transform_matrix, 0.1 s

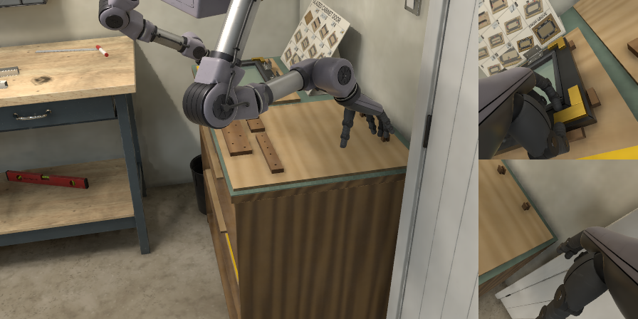R 257 -318 172, -1 -10 -100, 100 5 -2, 96, tips 15 -12 123, 26 105 124, 5 106 125, -16 106 122, -40 102 103. L 253 432 39, 0 0 -100, -99 12 0, 9, tips 15 -29 108, 22 -61 111, 5 -44 63, -12 -42 56, -28 -41 51. Base. Camera -613 -1240 843, 42 76 -51, 86 -50 -4
right matrix: -0.048 0.999 -0.011 0.257 0.994 0.047 -0.097 -0.318 -0.097 -0.016 -0.995 0.172; gripper: 0.096; thumb: 0.015 -0.012 0.123; index: 0.026 0.105 0.124; middle: 0.005 0.106 0.125; ring: -0.016 0.106 0.122; little: -0.040 0.102 0.103
left matrix: -0.125 -0.992 -0.003 0.253 -0.992 0.125 0.001 0.432 -0.001 0.003 -1.000 0.039; gripper: 0.009; thumb: 0.015 -0.029 0.108; index: 0.022 -0.061 0.111; middle: 0.005 -0.044 0.063; ring: -0.012 -0.042 0.056; little: -0.028 -0.041 0.051
base: 0.000 0.000 0.000

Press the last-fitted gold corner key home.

left matrix: -0.125 -0.992 -0.002 0.253 -0.992 0.125 0.001 0.433 -0.001 0.002 -1.000 0.039; gripper: 0.015; thumb: 0.015 -0.025 0.108; index: 0.023 -0.067 0.110; middle: 0.005 -0.044 0.068; ring: -0.012 -0.041 0.061; little: -0.027 -0.039 0.055
